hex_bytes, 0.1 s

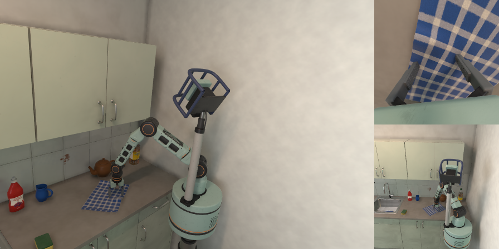R -360 1057 1399, 0 100 0, -87 0 -50, 79. Camera 1982, 4 31 95, 99 -14 0

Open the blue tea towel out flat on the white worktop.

7E584A8008017FE8DC000
